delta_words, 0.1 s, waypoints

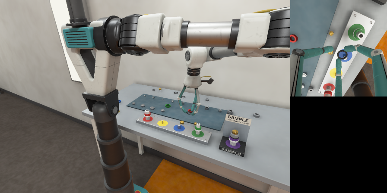R 201 448 739, -3 100 1, -66 -1 -75, 31, tips 0 -22 200, 19 11 200, -19 11 199. Base. Camera 561, -3 42 91, 100 8 0

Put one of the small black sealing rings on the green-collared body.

R right 32 down 7 near 55 tipaway 2 tipright 2 close 2t500500500i498500500m501500500
